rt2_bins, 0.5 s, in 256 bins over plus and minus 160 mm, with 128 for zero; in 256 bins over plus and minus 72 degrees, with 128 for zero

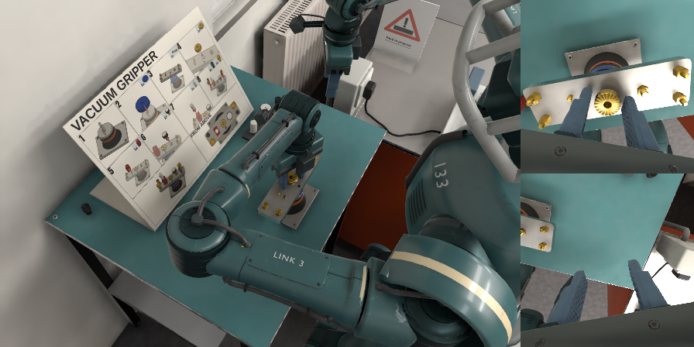R 416 -170 203, 0 0 -100, 57 -82 0, 50. L 377 25 99, 0 0 -100, -31 -95 0, 37. Base. Camera 121 498 892, 33 -46 -82, -81 -59 1

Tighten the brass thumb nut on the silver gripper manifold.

0 128 128 128 128 128 128 140 129 127 128 128 127 226 170 128 128 128
